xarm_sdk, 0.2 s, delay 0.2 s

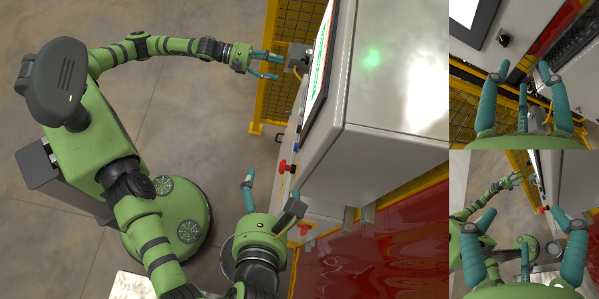R 314 -414 1566, 59 62 -52, 77 -63 12, 95. L 623 -68 1314, 65 -76 1, -68 -59 -43, 56. Camera 182 -509 2163, 17 32 -93, 85 -53 -3
right.set_servo_cartesian([313.5, -413.7, 1566.0, 167.3, -58.1, 61.5])
right.set_gripper_position(791)
left.set_servo_cartesian([623.2, -67.8, 1313.6, -88.8, -64.6, -140.6])
left.set_gripper_position(468)

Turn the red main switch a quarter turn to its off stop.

right.set_servo_cartesian([380.9, -483.5, 1482.8, 156.1, -70.0, 76.0])
right.set_gripper_position(766)
left.set_servo_cartesian([657.7, -52.0, 1223.5, -99.7, -73.2, -129.5])
